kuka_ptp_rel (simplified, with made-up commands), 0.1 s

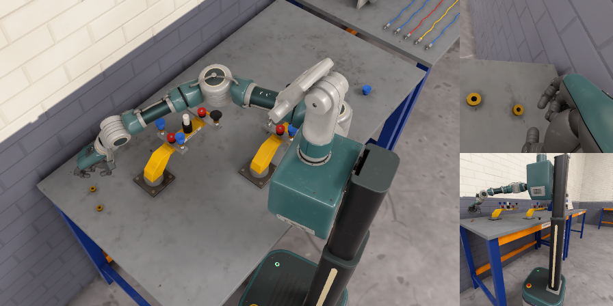R joints 88 1 -103 55 81 -44 25, 682 161 913, -1 0 -100, 81 58 -1, 17, tips 17 24 106, 17 69 107, 6 43 75, -10 40 66, -21 39 60. Torso joints 691. Base. Camera -88 646 2155, 29 -50 -82, -88 -48 -2

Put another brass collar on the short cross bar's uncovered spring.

PTP_REL {A1 -1.59, A2 -1.17, A3 2.31, A4 -2.40, A5 -1.07, A6 -0.65, A7 -1.77}
GRIP(16.7)
SET_torso({t1 -1.4})
